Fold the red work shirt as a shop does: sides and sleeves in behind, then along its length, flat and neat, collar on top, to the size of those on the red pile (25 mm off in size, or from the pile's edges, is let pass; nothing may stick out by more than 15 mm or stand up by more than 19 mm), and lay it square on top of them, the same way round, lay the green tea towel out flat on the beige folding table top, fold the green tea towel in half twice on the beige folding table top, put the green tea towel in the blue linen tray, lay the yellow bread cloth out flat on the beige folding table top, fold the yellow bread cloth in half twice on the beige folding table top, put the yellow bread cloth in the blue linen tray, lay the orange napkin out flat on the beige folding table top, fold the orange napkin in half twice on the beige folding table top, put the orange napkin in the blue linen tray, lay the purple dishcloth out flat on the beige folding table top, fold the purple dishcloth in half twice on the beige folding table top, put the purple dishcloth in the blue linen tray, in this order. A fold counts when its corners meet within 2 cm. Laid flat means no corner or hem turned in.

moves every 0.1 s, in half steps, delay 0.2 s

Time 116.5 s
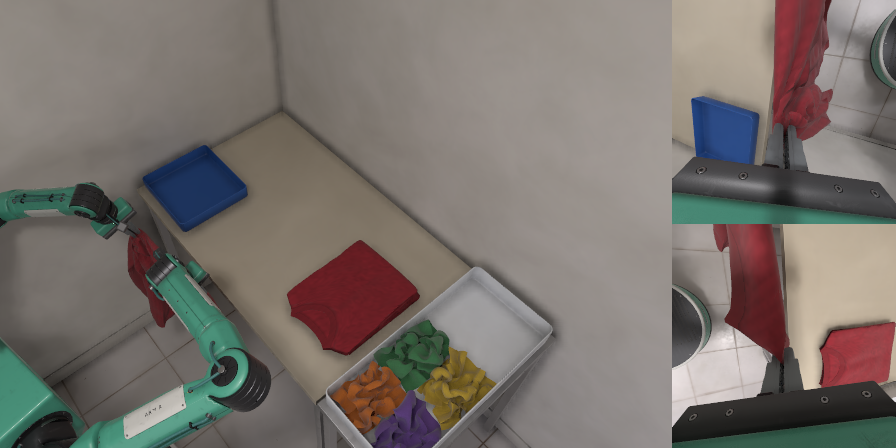C552 R407823444516594531563466570002e451751353 L351823495526594522428534440004e250802498

hold
hold
hold
hold
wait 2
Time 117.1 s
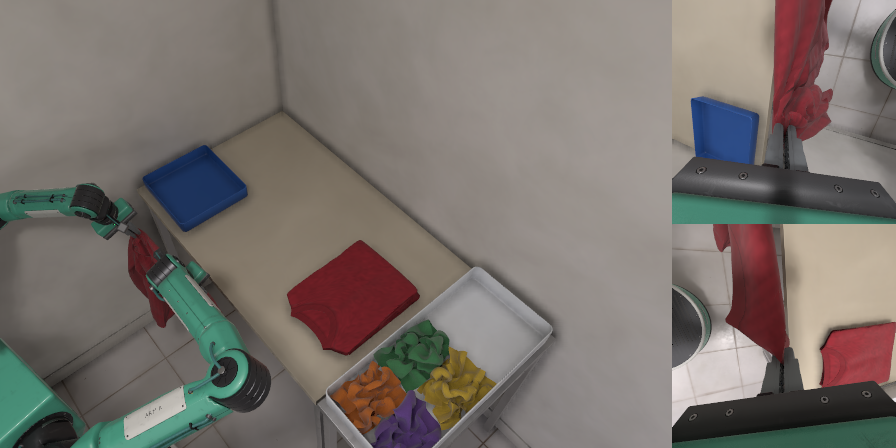C552 R407823444516594531563466570002e451751353 L351823495526594522428534440004e250801498

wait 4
R500504500 L500504500
R502512502502502498500 L505512505502500498500
R505524507501506496500 L510524515504500497500
R510536511503508494500 L515536522505500495500
R512548516503510492500 L520550530505500493500
R515556518503510490500 L525558533505500493500
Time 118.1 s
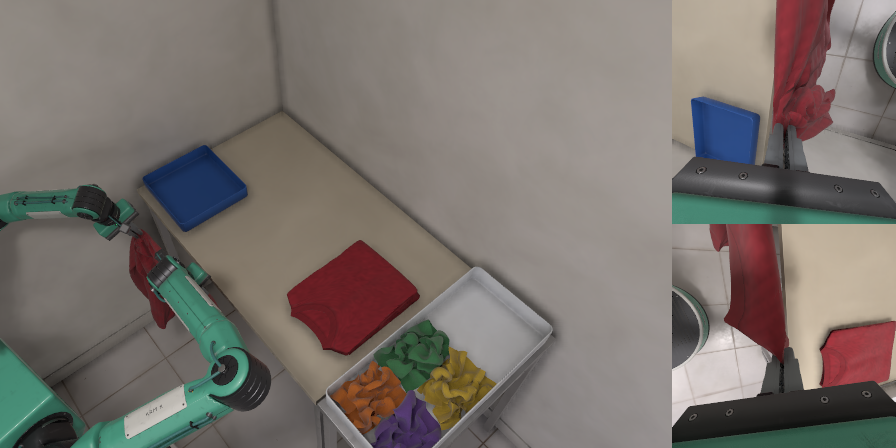C552 R408826445518593531564465569002e451752355 L352826497527594523428535440004e249803498

R515558520503512490500 L527560533507500493500
R517560520505512489500 L527560533507500491500
R517558522505512489500e486524546 L529556534507498491500
R519556524503510490500 L529556536507498493500
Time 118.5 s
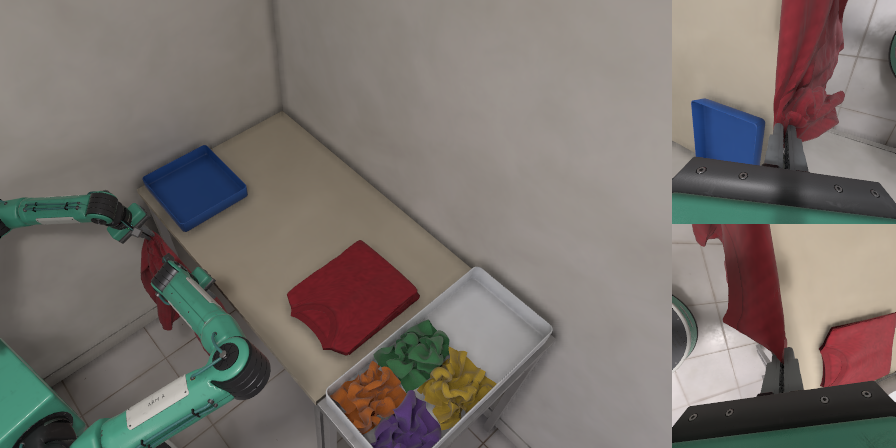C552 R411837450526592530566460563002e449756362 L357838504531592526430540442004e250809497

R524550527503508492500 L531552538507500495500
R528548530 L536548542
R535546534502502498500 L540544543502500498500
R539544537 L542542543
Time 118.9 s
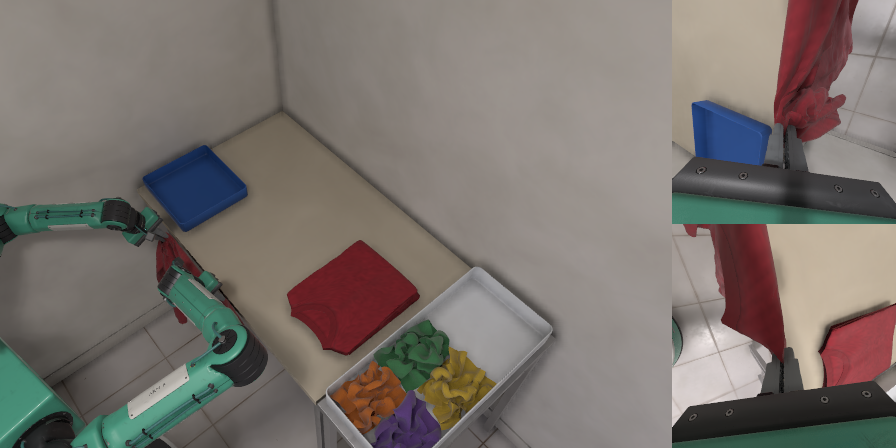C552 R415849455535589530568454558002e447761371 L363850512535589530432546443004e252815496

R540540539 L544538544
R539536537 L544534544
R535530534 L540530539
R530524528e492520517 L533524532
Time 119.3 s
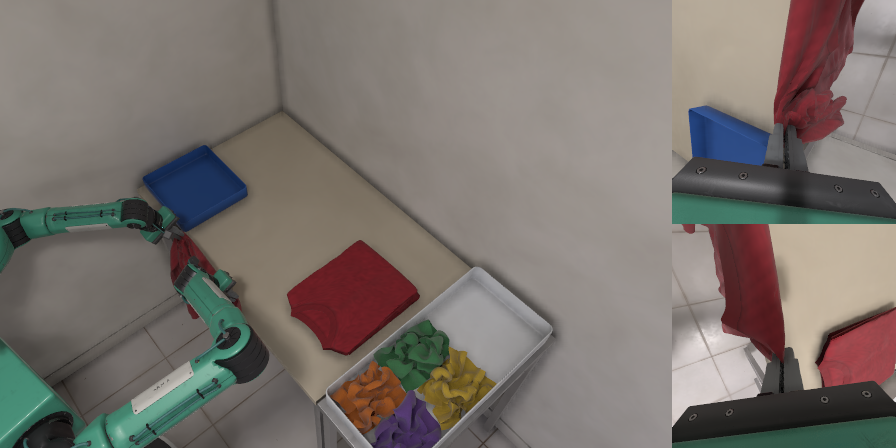C552 R423859463536589530568453557002e447769375 L372860522536589529432546443004e260819496

R521516517 L521514521
R514508510 L512508513
hold
L502498500
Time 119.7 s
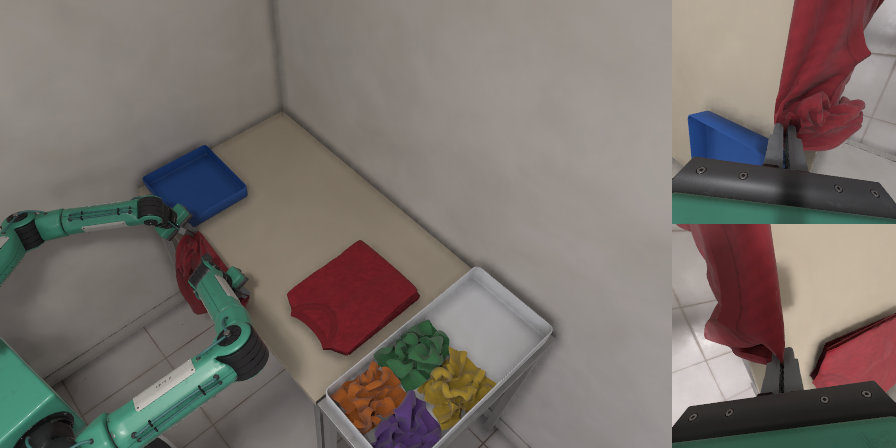C552 R429865470536588530568453557002e445773378 L379866529536589530432546443004e268821495

R500498498
hold
hold
hold
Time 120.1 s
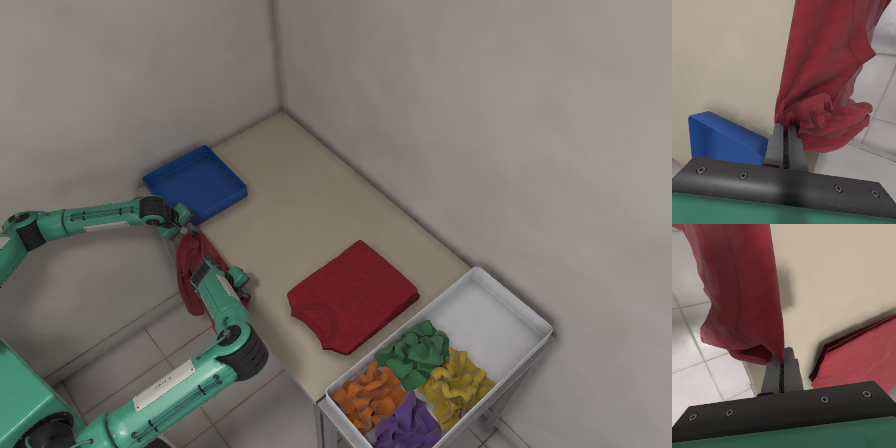C552 R430866470536588530568453557002e445774379 L380866530536588530432547443004e269821495

hold
L501496496
hold
L500496498
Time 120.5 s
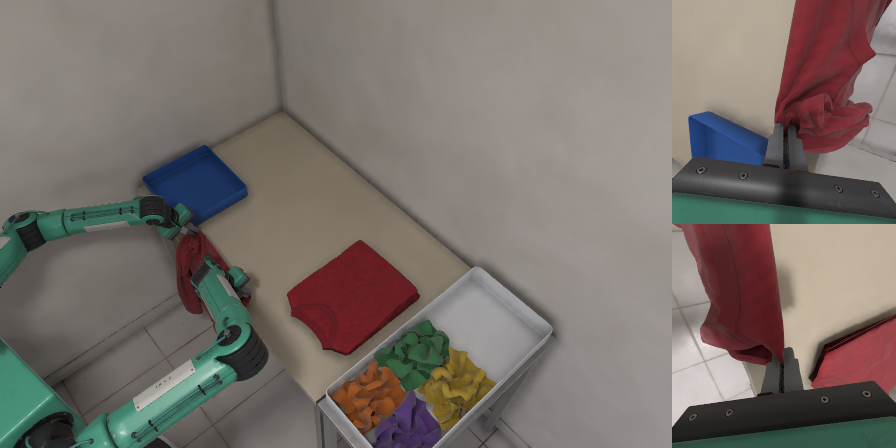C552 R430866470536588530568453557002e445774379 L380866530536588530432547443004e269821495

hold
hold
hold
L500498498 B504499500
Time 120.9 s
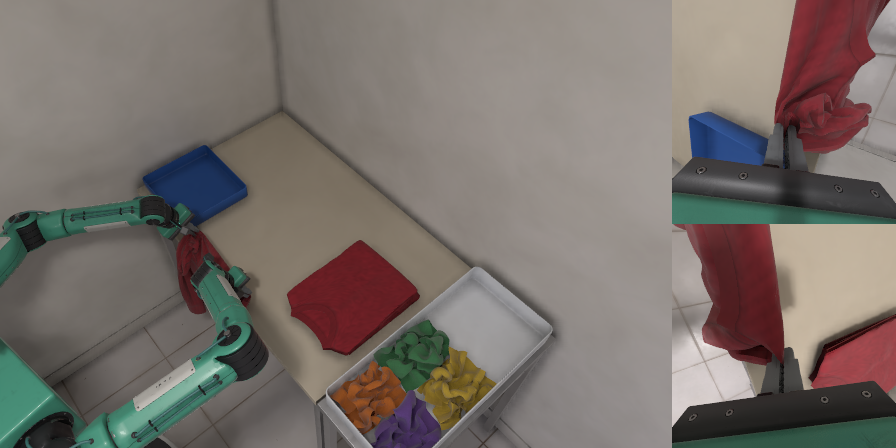C552 R430866470536588530568453557002e445774379 L380866530536588530432547443004e269821495

B510498500
B518497500
B524495500
B530494500
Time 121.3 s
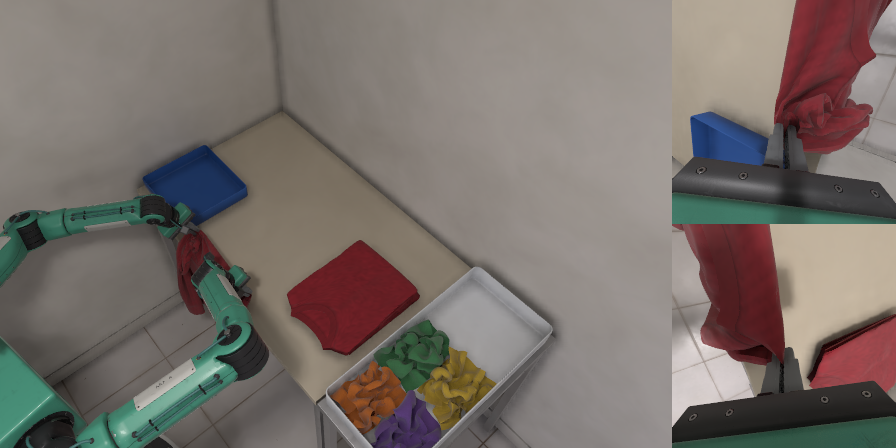C552 R431865471536588530567453557002e447774380 L381865530536588530432547443004e270821496

B535493500
B541492499
B546491500
B550490500
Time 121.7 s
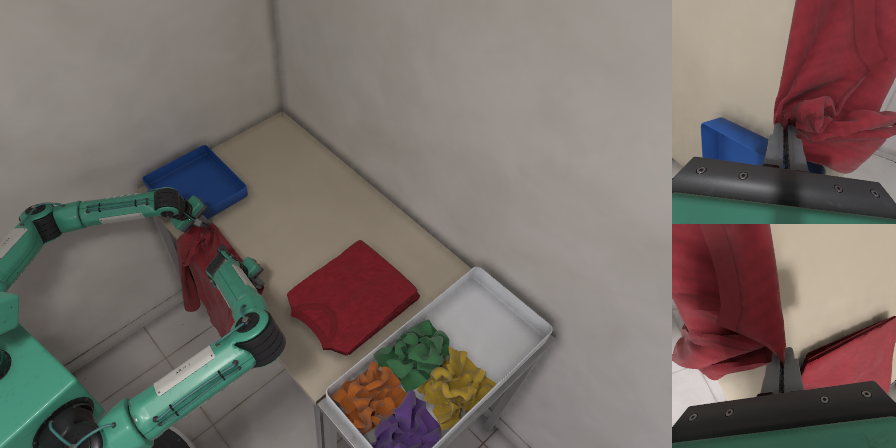C552 R440866480536588530568453557002e456774388 L391866539536589530432547443004e279821504

B552490500
B555489499
B557489499
B558489500
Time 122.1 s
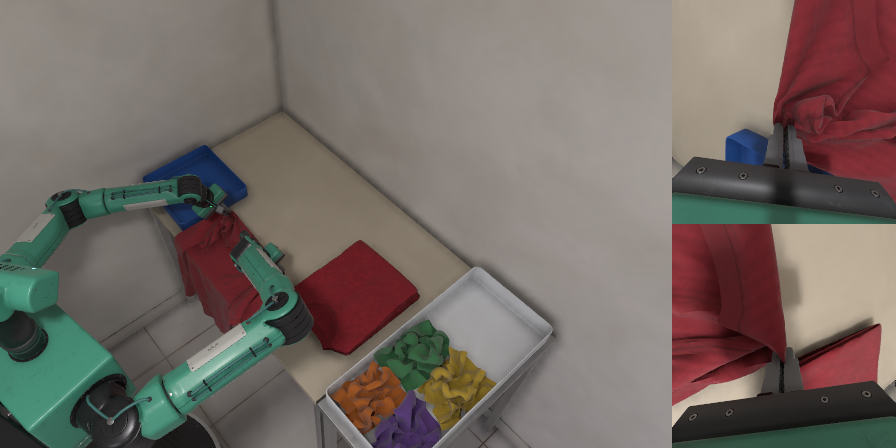C552 R458866495536588530568453557002e476774405 L409866554536589530432546443004e300821522

B557489500
B557489500
B555489500
B553490500
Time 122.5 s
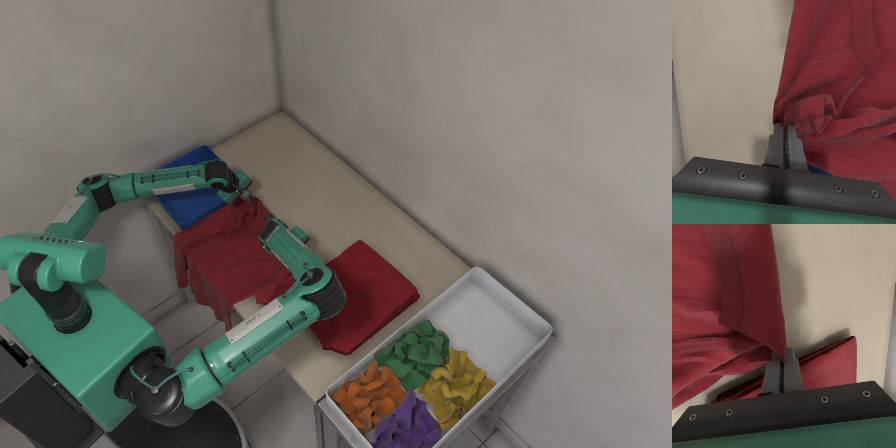C552 R475866509536588530568453557002e490774417 L425866568536589530432546443004e314821534

B550490499
B546491499
B541492500
B535493500
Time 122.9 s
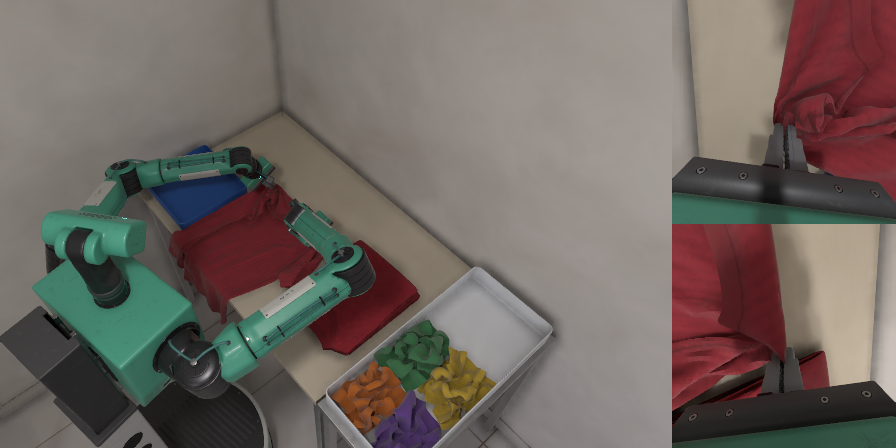C552 R494866525536588530568453557002e511774435 L444866585536589530432546443004e335821552

B530494500
B524495500
B517497500
B511498500
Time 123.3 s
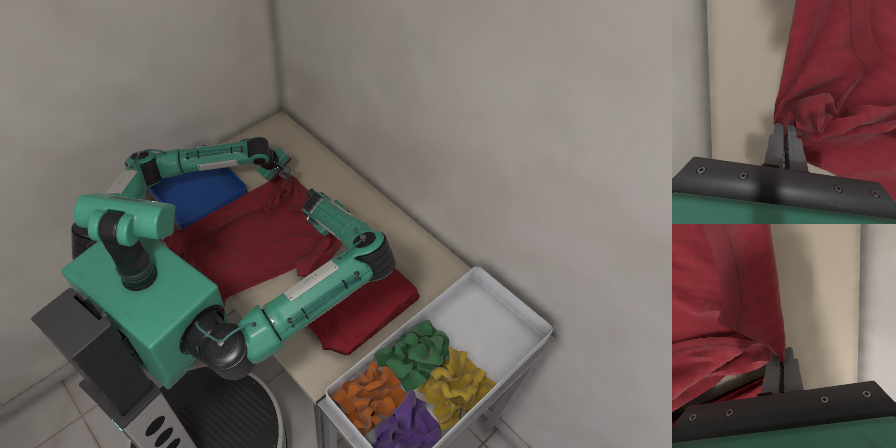C552 R505866535536588530568453557002e521774444 L455866594536588530432547443004e345821561

hold
hold
hold
hold
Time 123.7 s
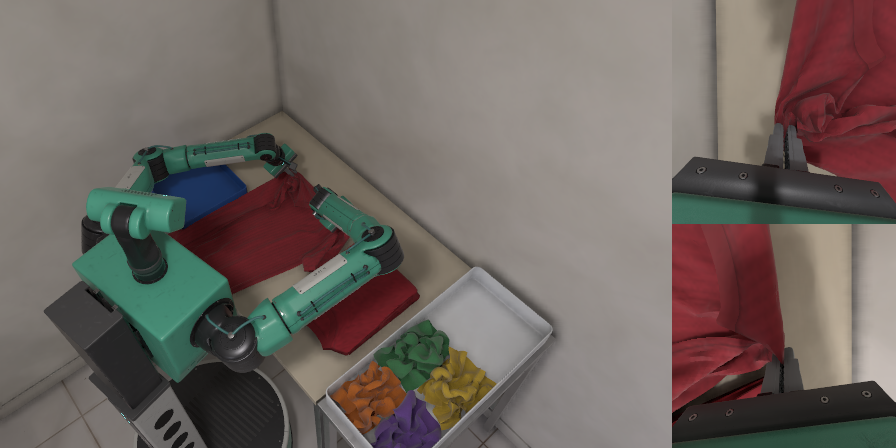C552 R508866537536588530568453557002e523774445 L458866597536589530432547443004e347821563

hold
hold
hold
hold
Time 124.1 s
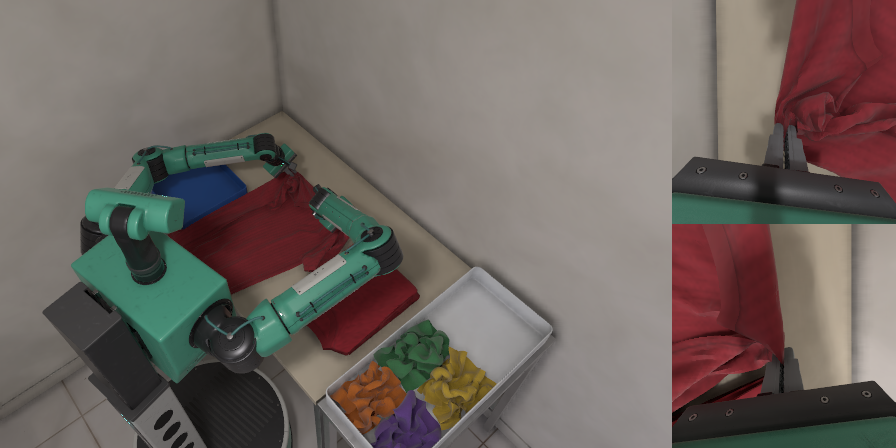C552 R508866537536588530568453557002e523774446 L458866597536588530432547443004e347821563

hold
hold
R506498499 L504498499
R512500502500500502500 L512500500
R525502505498500502500 L525502503500500502500
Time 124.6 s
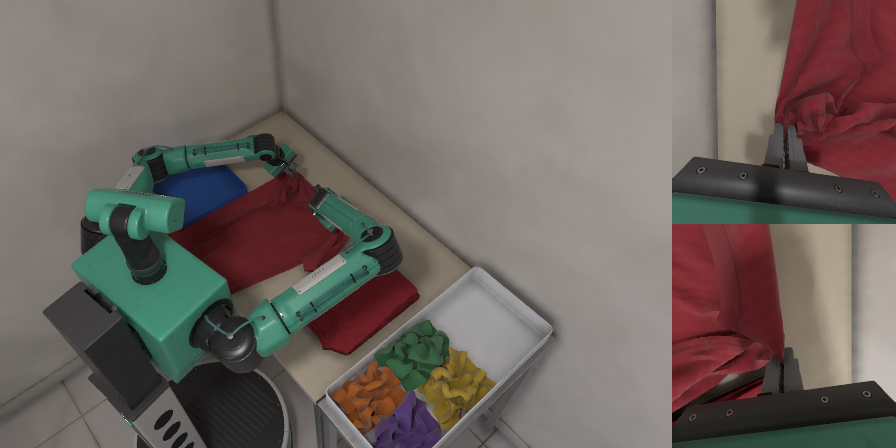C552 R508866537536588530568453557002e523774446 L458866597536588530432547443004e347821563

R538504509497500505500 L535504503
R550504511495500507500 L545504506498500502500
R558506514495500507500 L552506509498500502500
R561508516495500505500 L554510513498498502500
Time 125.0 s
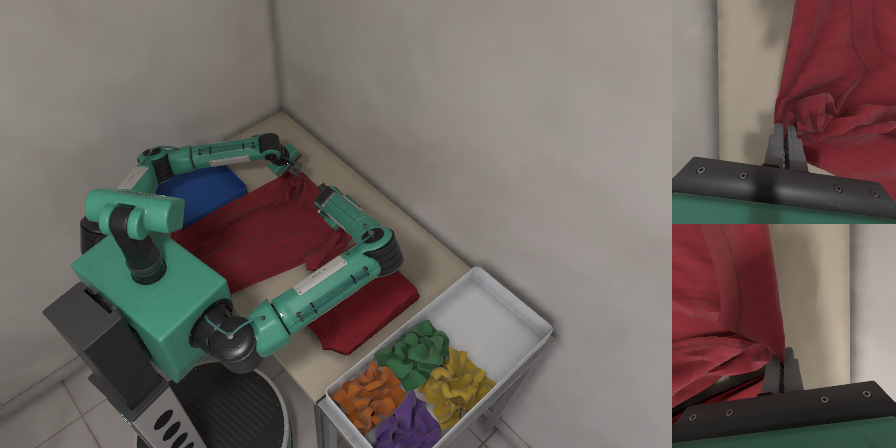C552 R513866539534590529569455558002e524775445 L463867597535589529432546443004e352821562

R559512518497500505500 L552514513498498502500
R553516519499500504500 L550518513
R551520521499500504500 L549520516
R549528520 L545522520
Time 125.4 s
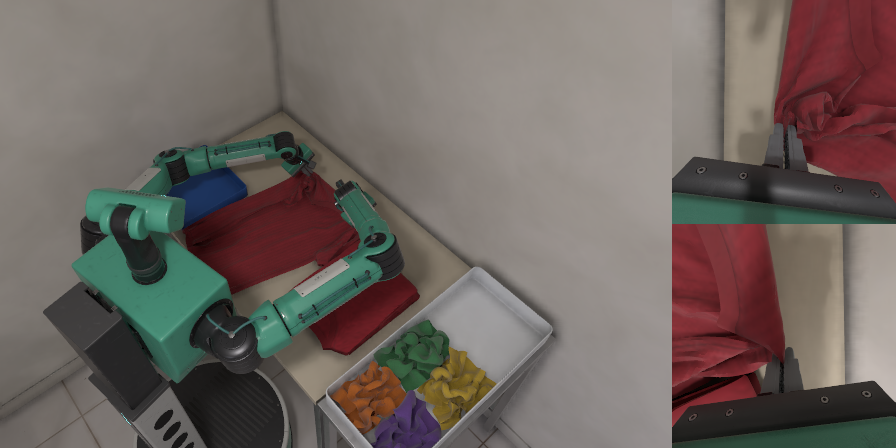C552 R525869543530592525570461559002e525780445 L474870600533590527431543442004e366821560

R547530520 L543524522502500500500
R539528517 L537526519
R530524514 L530522514
R521516509 L520514511
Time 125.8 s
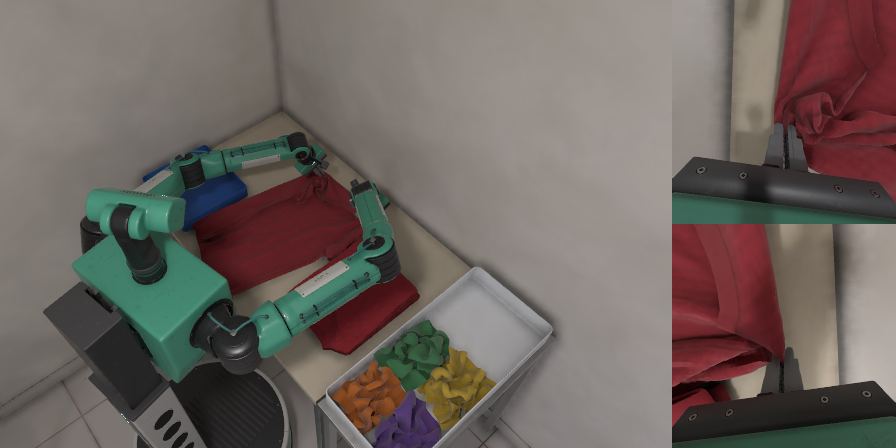C552 R536875547528593524571463560002e523787448 L484875604532591527431542442004e379821556

R513508504 L511506507
R504502501 L504502501
L502500498500500500500
R498498498
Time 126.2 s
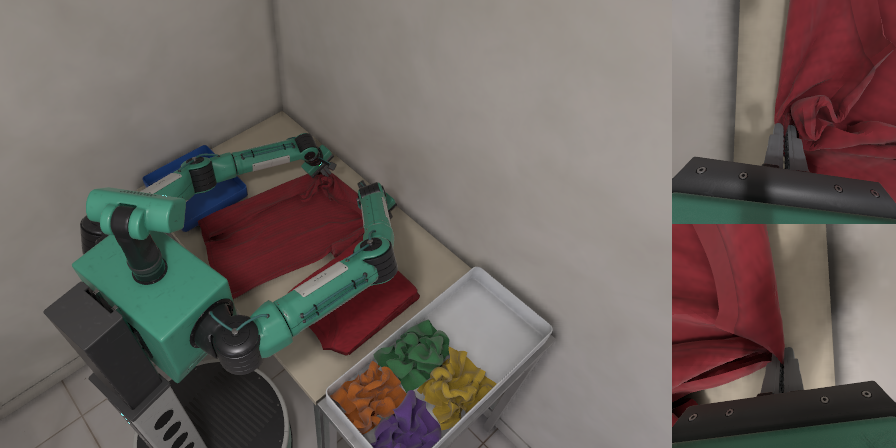C552 R541879550528593524571463560002e522792450 L489879607532591527431542442004e387821552

hold
R500498498500500500532 L498498498500500500531
hold
R498498498 L498498498
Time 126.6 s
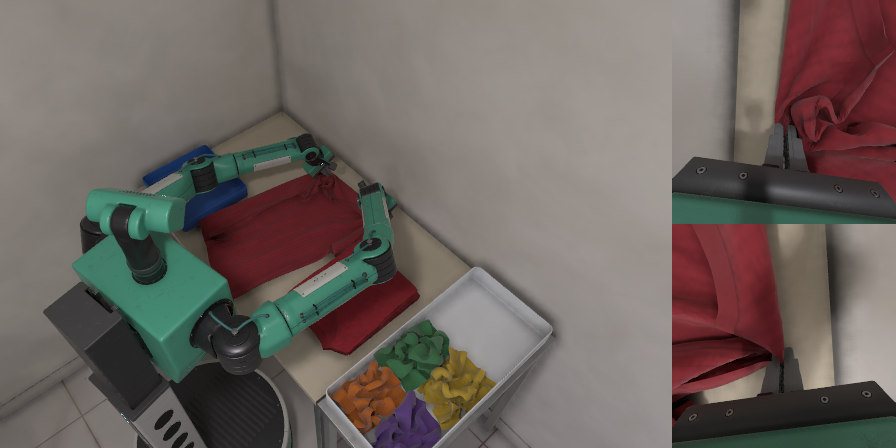C552 R541879550528593524571463560002e522792450 L490879607532591527431542442004e388821551

hold
hold
hold
hold
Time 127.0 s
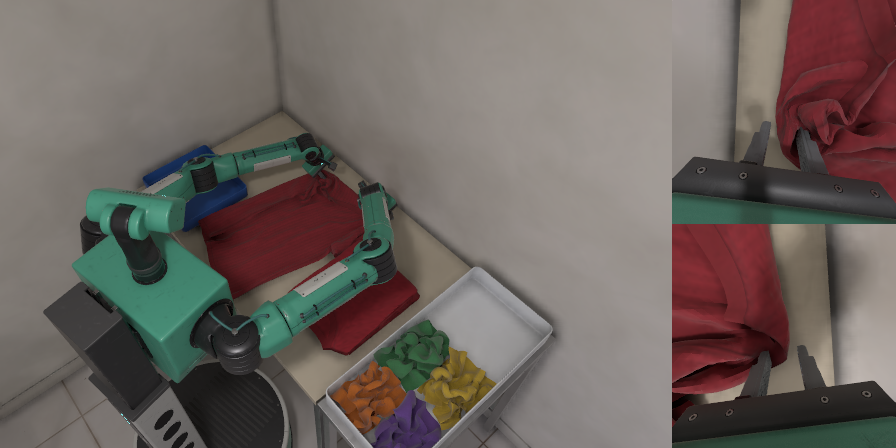C552 R541879550528593524571463560034e522792450 L490879607532591527431542442034e388821551

hold
hold
R496498499
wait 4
R500486498 L496488499
R499474496 L494476501
R501452492 L489452506
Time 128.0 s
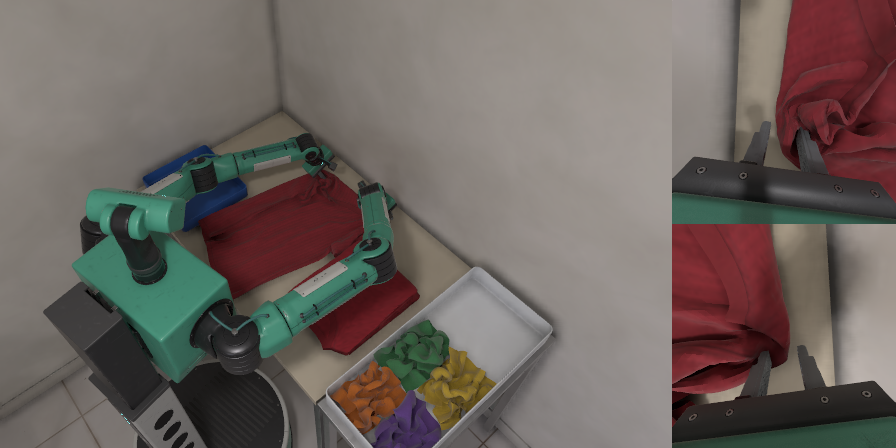C552 R541879550528593524571463560034e522792450 L490879607532591527431542442034e388821552

R500434486 L483434506
R502428471498496498500e515454476 L471426510500498498500e477468521
R504432457496490499500 L457432512498494498500
R506442443494480499500 L446442515496486499500
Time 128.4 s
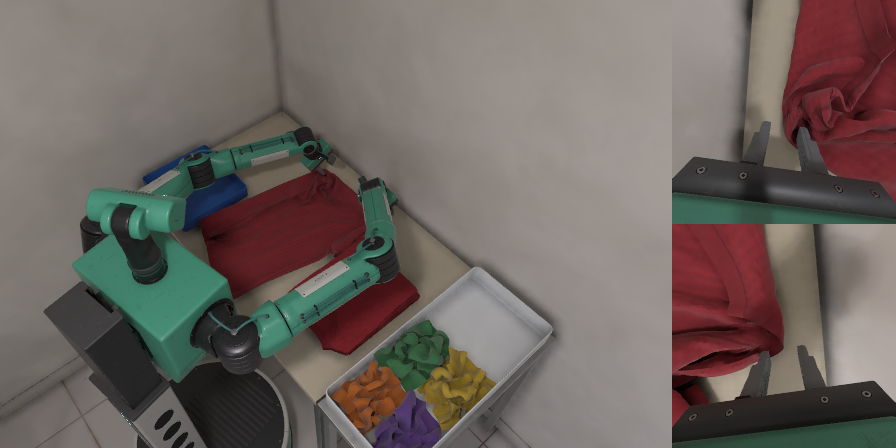C552 R541869548528593524571463560034e524784446 L487869609532591527431542441035e383816555

R507454432490472499500 L440454516492480499500
R510464422488468498500 L434464517492478499500
R511470416488466498500 L428468520492478499500
R510472414488466500500 L424472518492478497500
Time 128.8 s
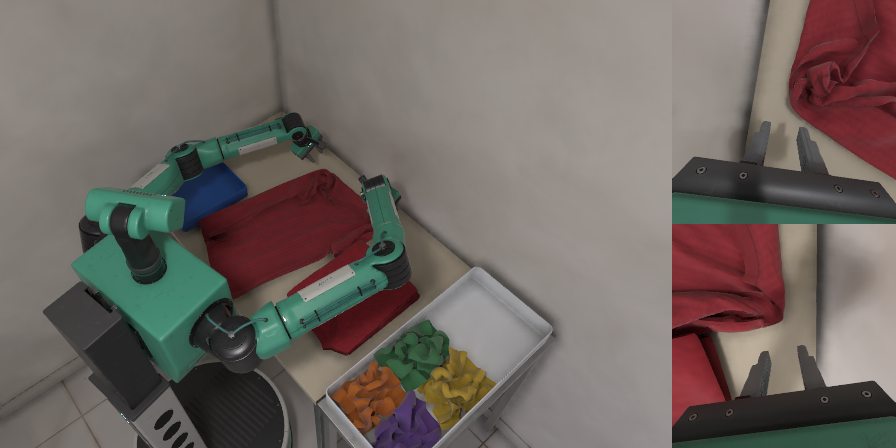C552 R543858536526594523560465572034e531775432 L476857613530591527438541433035e372813560

R510472414488468500500 L424472518492478497500
R510474414488468498500 L424474518492478497500
R510474414488466498500e515484431 L426472518492478499500e453488510
R510476414488466498500 L426472518492478499500
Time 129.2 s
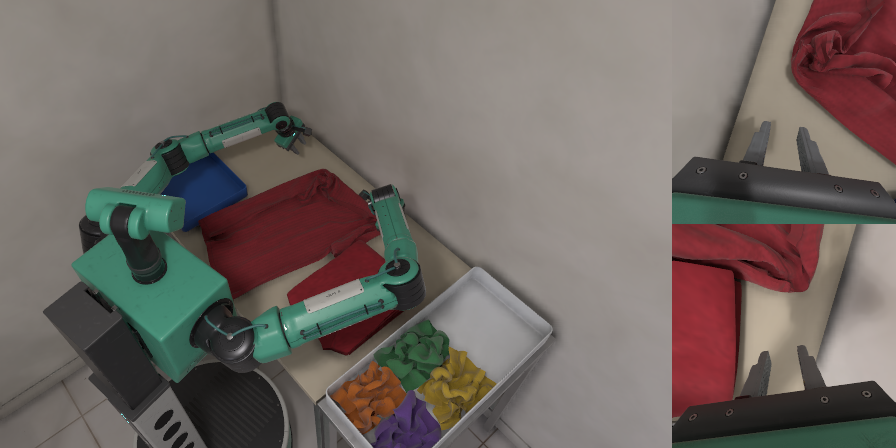C552 R545852518522595521540471587034e537772415 L461852617528592527451537421035e359813564

R510472414488468498500 L426470520492478497500
R508474414488468498500 L424474518492478497500
R508474414486466498500 L426474518492478499500
R508474414486466498500 L426474518492478499500
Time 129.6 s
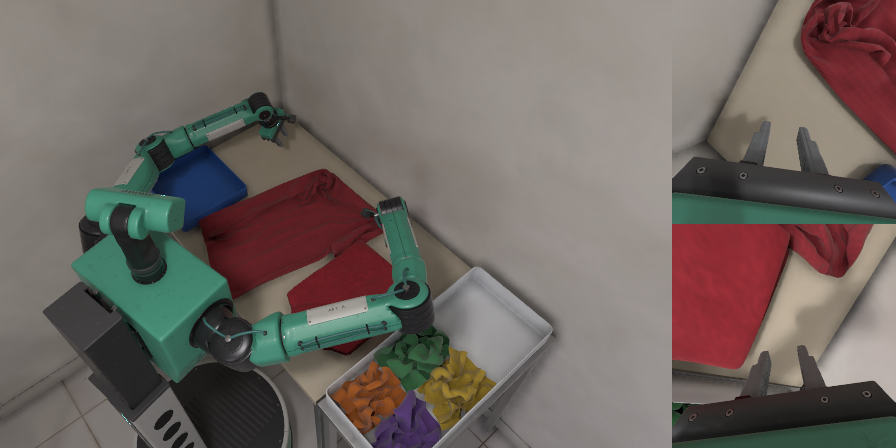C552 R548847501519596518517478596034e539769398 L445846621525593525465533412035e348811565

R509474416488468500500 L428474518492478497500
R510476422490470499500 L432476517492480499500
R509478432490474499500 L439478514494482499500
R506484453492482499500 L459482510496488499500
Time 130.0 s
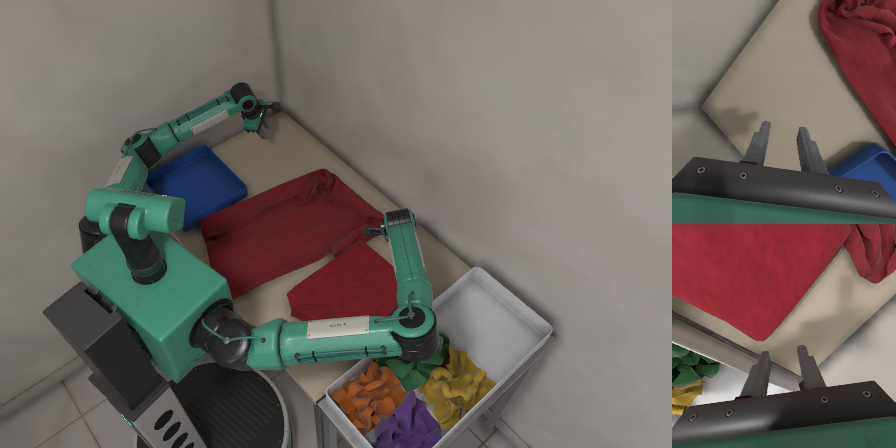C552 R549842485517598515496486599034e539769386 L432842625523594524478529407035e340809566

R502490471496490499500e496494486 L475490505498492498500
R502494488 L488494504498496500500e498492502
hold
R500498498498500500500
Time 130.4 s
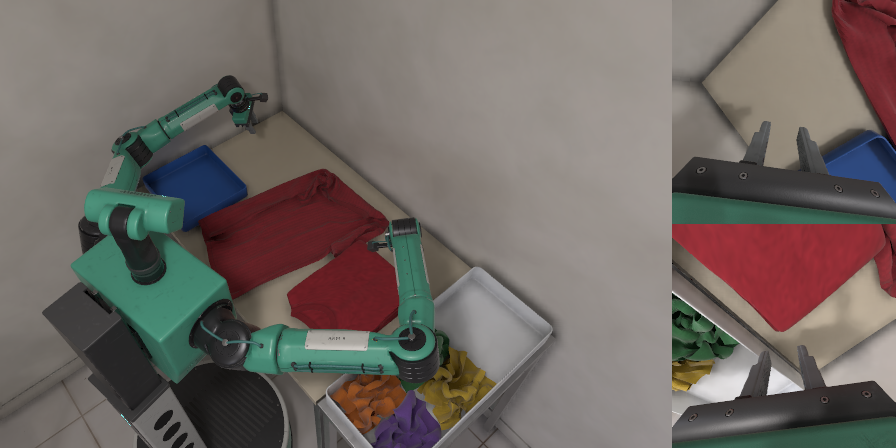C552 R551839475515598512481491598034e538769376 L423838627521595523488526404035e335808566

hold
hold
R490500503500504500500 L503502492500498500500
R479502511500508502504 L512506482498494498503
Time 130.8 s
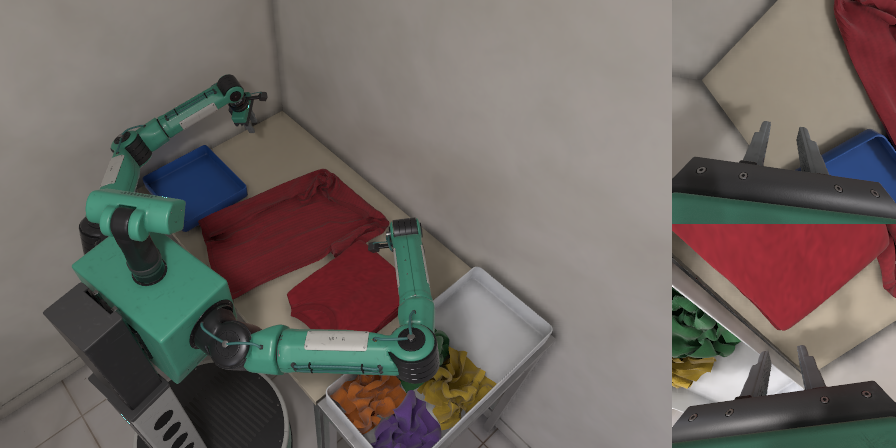C552 R551839475515598511481492598034e538769376 L422838627521595522488525404035e334807566

R465508525498514502500 L524510468495488497500
R450512535497522505500 L535514457493480495495
R436516545497528505500e501482579 L545520443491474495500
R428518552495530505500 L552524436491472493500
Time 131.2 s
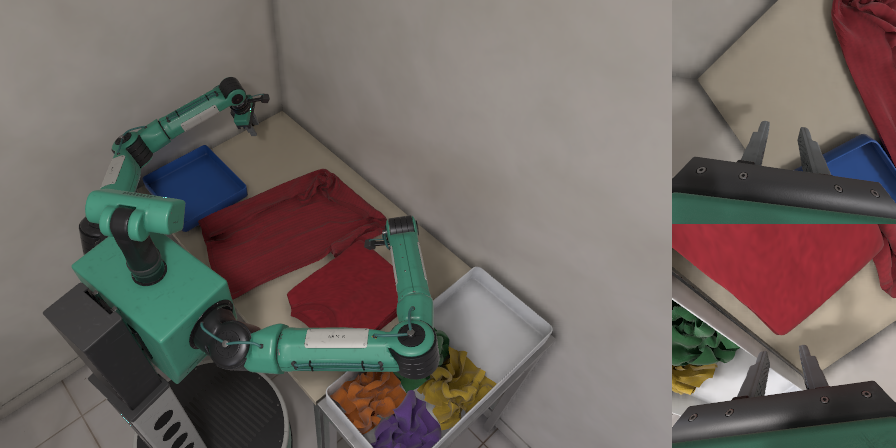C552 R547840477515598510486492599038e538769380 L425840624521595522493524403038e335808566

R423520555495532505500 L555526432491470493500
R422520553497534506500 L551528432489470493496
R425522555497534506500e488496592 L553528430489470493500
R428526552497532506504 L553528432489470493500
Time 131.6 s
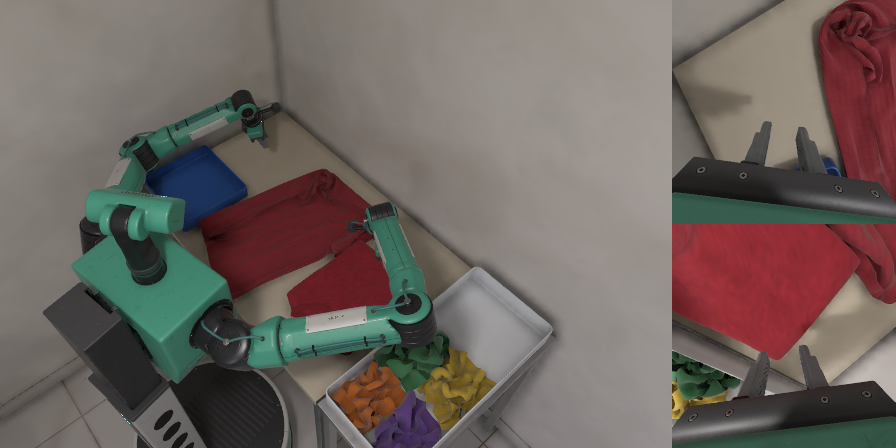C552 R531844489513599502512496599038e538765401 L437846610521596520516516403028e342814565

R428534550497532506500 L554534434491472495500
R432538548499534506497 L554540436493474495500
R436546547503534506500 L554546436493474495500
R441552544505534505500e483524565 L552546440494474497503
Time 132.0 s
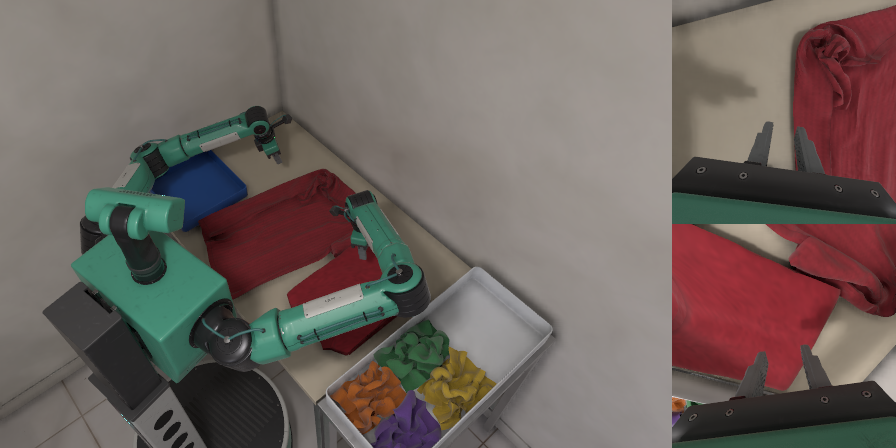C552 R516851500508600497535500594042e534767419 L448853596521596517537509407028e350820563

R445556542505532505500 L550548441494476497500
R447556540505532505500 L552548440494476497495e548530481
R454552534505530505500 L545546447495478497500
R460544532505526505500 L538538454497482496500
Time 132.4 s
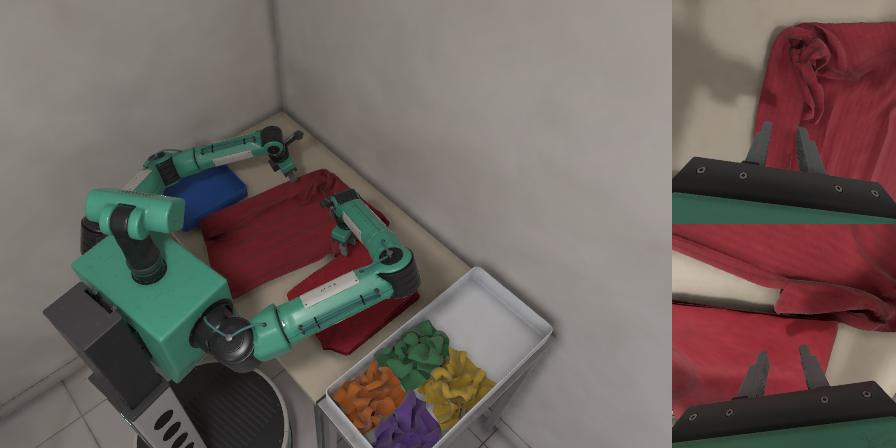C552 R504862510503600498557500582039e531772431 L460863584520597517553503416031e359827559

R471530522503516504500 L526526468497486496500
R482518513502510502500 L515516480498492498500
R492506503 L507506489
hold
